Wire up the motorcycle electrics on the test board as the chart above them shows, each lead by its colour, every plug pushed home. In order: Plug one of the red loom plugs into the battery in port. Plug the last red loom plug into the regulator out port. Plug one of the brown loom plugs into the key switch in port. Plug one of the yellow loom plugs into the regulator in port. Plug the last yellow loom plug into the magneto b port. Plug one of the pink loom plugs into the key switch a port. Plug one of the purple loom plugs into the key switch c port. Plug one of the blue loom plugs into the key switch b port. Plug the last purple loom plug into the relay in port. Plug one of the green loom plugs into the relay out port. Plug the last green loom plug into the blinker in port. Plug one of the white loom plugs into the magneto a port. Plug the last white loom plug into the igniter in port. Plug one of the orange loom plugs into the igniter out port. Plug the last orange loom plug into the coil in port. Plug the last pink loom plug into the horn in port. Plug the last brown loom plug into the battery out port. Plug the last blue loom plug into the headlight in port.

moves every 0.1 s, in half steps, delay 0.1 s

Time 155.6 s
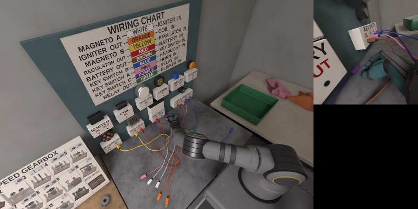C543 R508694426442547567576500565000t511531604i513548605m505537562e525620321

R538498462500482500500i500500501
R533500466500482500500i500499500
R524500471498486501500i500499500
R518500479
R508488491
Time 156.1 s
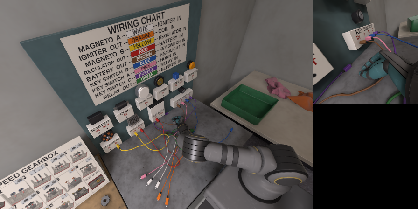C543 R514694418435547560568500574000t513531604i513548606m505537562e524616318

R502474499
R497450505
R498436507
R497446505
hold
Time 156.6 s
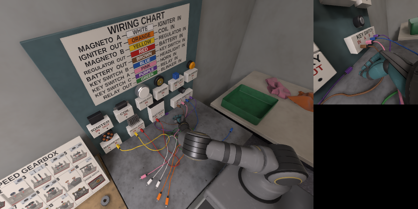C543 R515688417434547559567500575000t513531604i513548606m505537562e525610317

R501488502
hold
hold
hold
R510494492t500496500i499504500
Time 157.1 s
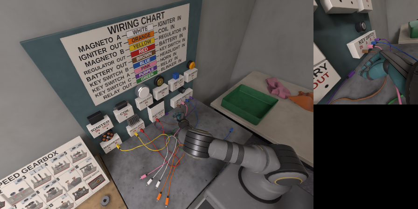C543 R515684418434547559567500575000t513531604i513548606m505537562e525607317

R519488481
R529480465496494495500
R532476451492488488500i500502500
R520472441482478477500
R506470435476470466500e538398487
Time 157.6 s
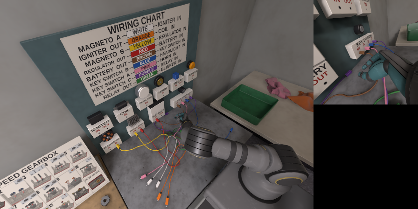C543 R519681412434551555564500577005t513527604i513551605m505537562e526602315

R489472441472464461500e551392500
R477474449473462456500e558398508
R467474456474460454500e563406513
R462474460477458449500e560420510
R456472462478456446500e547440497
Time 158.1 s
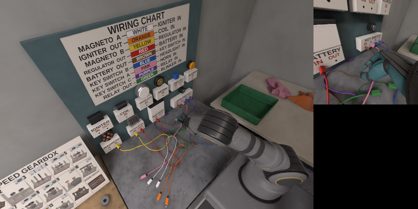C543 R516677400442576528543500590005t513527604i513552605m505537562e535582314

R451476466482456445500e527466485
R440490471484458446500
R432510480488462451500
R441540494492472465500
R455560504
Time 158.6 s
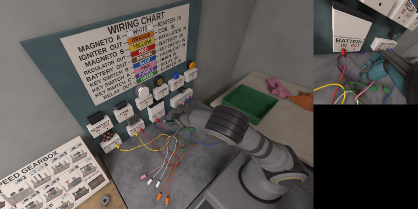C543 R505675393469595505516500599005t513527604i513552605m505537562e539577312

R474564511
R487552511
R494532508
hold
R501504502
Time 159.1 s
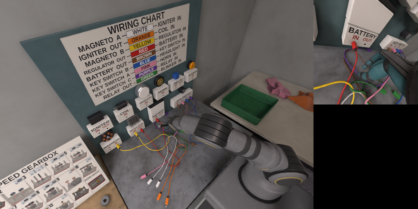C543 R501686395475597503511500599005t513527604i513552605m505537562e533586314

hold
hold
R501512504
R502524506
R502534506
R501536504
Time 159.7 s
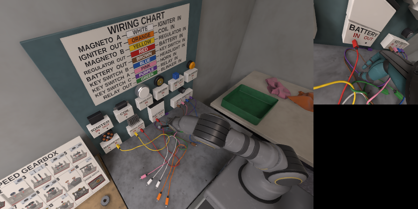C543 R501688395474597503511500599005t513527604i513552605m505537562e532587315

R501534502
R503530501
R501522502
R503516501
hold
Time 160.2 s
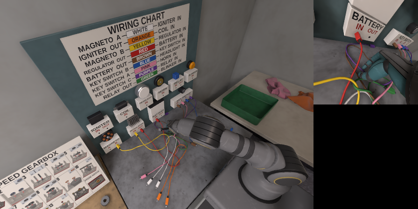C543 R501694395474597503511500599005t513527604i513552605m505537562e530592317

hold
hold
hold
Rt500505500i500495500
hold
Rt500505500i501494500
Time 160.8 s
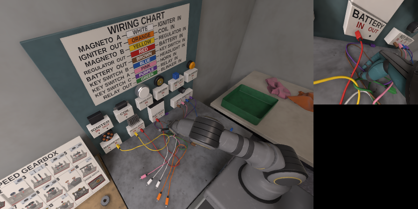C543 R501695395474597503511500599002t513529604i513550606m505537562e530593318

Rt500505500i501494500
R501500502t500504500i501494499
Rt500505500i501494499
Rt500506500i501494498
Rt500507499i501494498
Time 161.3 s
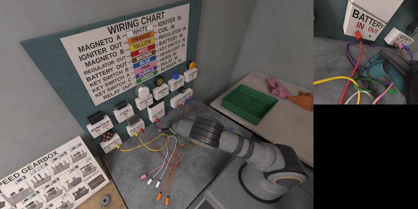C543 R501695395474597503511500599000t513533605i514545606m505537562e530593318

R506496506t500508499
R514488516t501514495i502487496m500500499
R526472529500502500500t502524489i504477489m500500497
R538452544500504500500t503526488i505474487
R547428554500506500500t501517494i503484493m500500497
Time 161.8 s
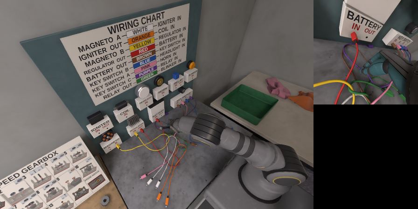C543 R503693398474597503512500599000t513535605i514543606m505537561e531591319

R554404562500510500500t502517494i503484493m500500497e545440521
R558382561498514501500e540440499
R556366555498518501500m500500497e530446475
R554354541499522503500e524452456
R551348527500524500500t502521492i504480491m500500498e517460442
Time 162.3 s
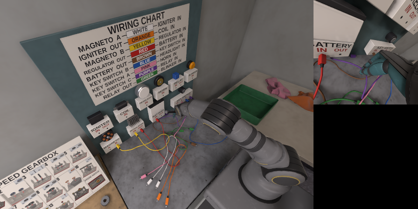C543 R514672409475597505520500598000t512535606i514544606m505537556e539580322

R565362504500526500500t503524490i505477489m500500498e515464432
R587390477500528500500t503526488i505475487m500500498e519462424
R587430465500524500500t504529486i506472485m500500498e518470433
R562464471t504531484i506470482m500501498
Rt504532483i507469481
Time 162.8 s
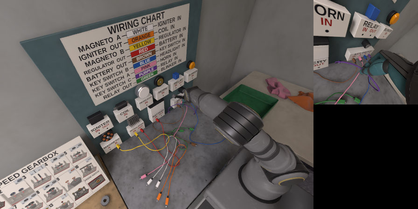C543 R529649408475596510537500593000t512536605i514544606m505537554e543572309

Rt504529486i506471484
Rt503526488i505474486
Rt502519493i503481492
Rt502517494i503483493
R504500499
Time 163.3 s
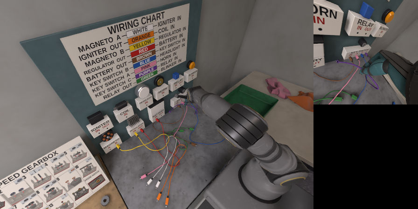C543 R531648407476597510538500592000t513535606i514544606m505538553e544571306

R515502489499504498500
R530508475499508496500
R549516456497514492500
R565528441494520489500e479522444
R579546426491530484500
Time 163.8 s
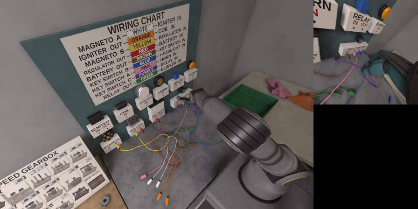C543 R536649402479597510543500590000t513535606i514544606m505538553e544571303

R589562418487536481500t502521492i504479491
R589580418487542479500t502524490i504476489
R586592423484544478500t503527488i505474487
R575594433485538482500t504530486i506472485
R561588444487532485500t504532484i506469482
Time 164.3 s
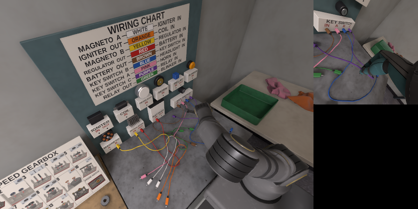C543 R553664386493600505564500577000t512535606i514544606m505538553e536581292

R547572457490522489500t504533483i507468481
R536556469493516492500
R523536482
R512518492t503526488i505475487
Rt502518493i503482492
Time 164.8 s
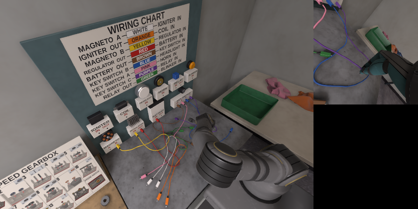C543 R561677378500600500574500567000t512536605i514544606m505538553e530589292

Rt502517494i503483493
hold
hold
R513506513
R525516523
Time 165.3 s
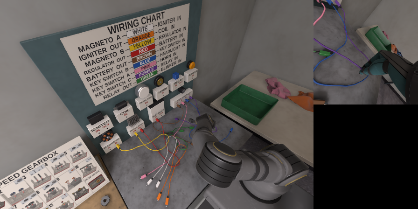C543 R561677378500600500574500567000t513535606i514544606m505538553e530590292

R538532532
R543546534
R539556527t502520493i503481492
R532558519t502523491i504478490
R521550512t503526489i505475488
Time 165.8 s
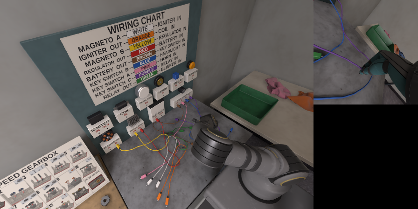C543 R568685383500600500574500567000t512535606i514545606m505538553e529590304

R515540506t503528487i505472485
R507524502t503526488i505474487
R504512501t502518493i503482492
hold
hold
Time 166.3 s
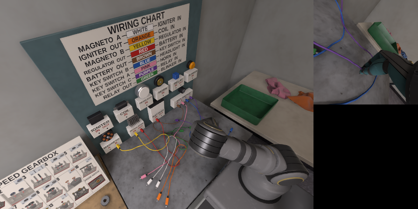C543 R570691384500600500574500567000t513536606i515545606m505538553e529592311

hold
Rt501515495i502484494m500499501
Rt500503498i499495498m500499504
Rt501491499i499509500m500498507
Rt501489499i499512500m500500505
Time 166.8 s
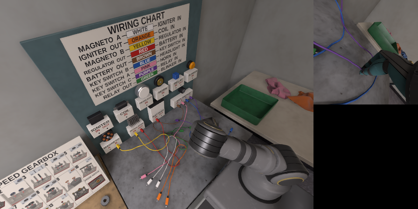C543 R571691384500600500574500567000t512534606i514545606m505537555e529592311

Rt501487498i499515499m500500505
Ri499509499m500500504
Rt500496500i500503500
hold
Ri500499500
hold
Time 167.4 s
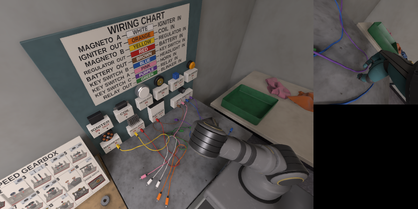C543 R571691384500600500574500567013t513521605i513558606m506536562e529592311

R499494503
R495480504
R492466507
R490452508
R490446509
R490446508
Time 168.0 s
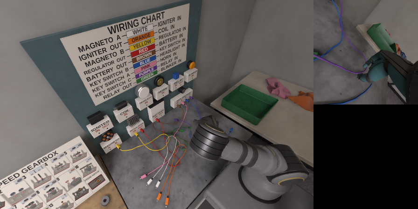C543 R569687385500600500574500567012t513522605i513557605m506536562e529591308

R490450508
R492456507
R494468506
hold
R499492503
